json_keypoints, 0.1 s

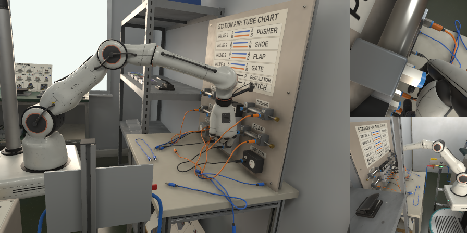R 761 -181 983, 38 69 -62, -15 -61 -78, 8, tips 23 46 155, 25 86 157, 10 63 92, -14 59 82, -32 58 74. Base. Camera 74 -988 1311, 46 85 -24, 88 -46 8
{"arm": {"points": [716.0, -264.2, 1057.2, 763.6, -172.8, 994.1, 759.4, -189.6, 972.7], "thumb": [23.4, 45.8, 154.6], "index": [25.0, 86.4, 156.8], "middle": [9.6, 63.0, 92.3], "ring": [-14.5, 59.5, 82.0], "little": [-31.6, 57.8, 74.0]}, "base": [0.0, 0.0, 0.000]}

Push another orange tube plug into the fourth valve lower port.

{"arm": {"points": [703.5, -266.9, 1072.0, 748.4, -173.4, 1009.6, 745.1, -193.2, 985.5], "thumb": [24.1, 44.2, 154.6], "index": [23.8, 90.8, 156.4], "middle": [8.6, 62.8, 100.2], "ring": [-14.5, 57.7, 90.2], "little": [-30.6, 57.1, 78.8]}}
